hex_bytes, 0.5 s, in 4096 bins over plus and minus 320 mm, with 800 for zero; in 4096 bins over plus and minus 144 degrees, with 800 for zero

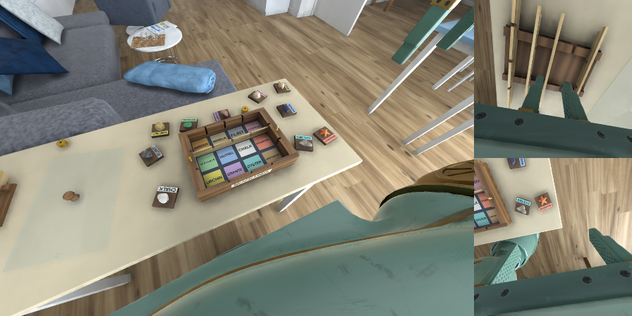R 337 143 312, 0 100 0, 92 0 40, 110. L -690 334 75, 0 100 0, 93 0 36, 30. Base. Camera 1228, 0 86 50, 100 0 0

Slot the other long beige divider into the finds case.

800800800800800800000800800800800800800B9477897C7F6
